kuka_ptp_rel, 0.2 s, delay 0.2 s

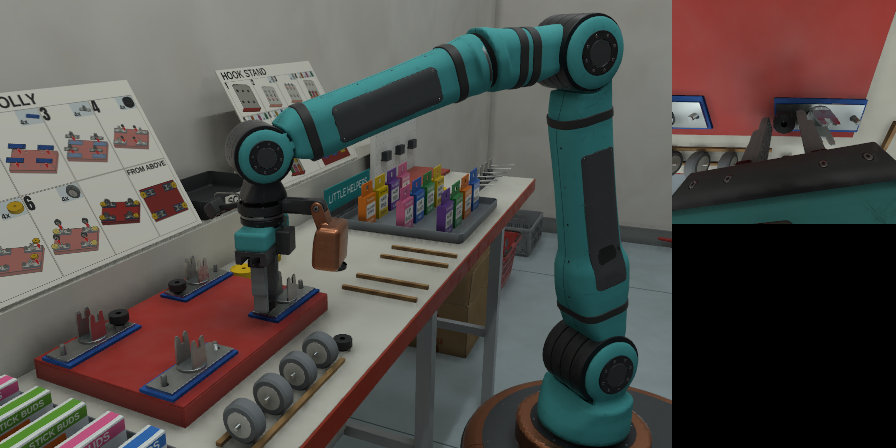R joints -46 6 102 0 72 -146, 508 464 61, 0 0 -100, 21 -98 0, 36. Base. Camera 38 1196 447, 41 -86 -30, -90 -43 -2

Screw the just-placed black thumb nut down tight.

PTP_REL {A1 0.02, A2 -0.06, A3 0.03, A4 0.12, A5 -0.06, A6 15.37}
GRIP(20.7)
